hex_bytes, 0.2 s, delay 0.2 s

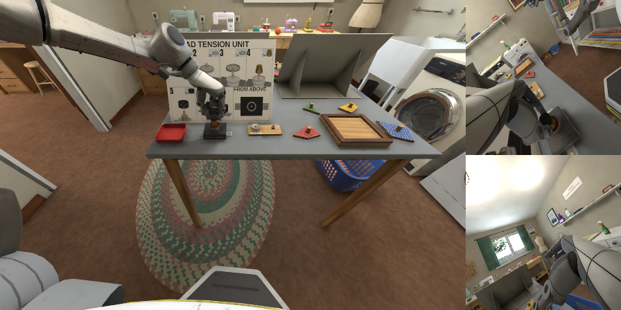R 581 73 155, -37 26 89, 80 -40 45, 71, tips 9 -10 133, 17 108 136, 7 47 80, -11 44 71. L -68 300 480, 0 100 0, -100 0 10, 11, tips 15 -31 134, 16 -69 135, 7 -49 68, -11 -46 60. Base. Head 5 46. Camera 1179, 0 72 69, 100 0 0

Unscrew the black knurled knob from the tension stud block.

8008008008008008004F58008008008008008008008008008008008008008008007FC7E68BEE0B80084080C7F37BE80D800800800800800800800800800800800
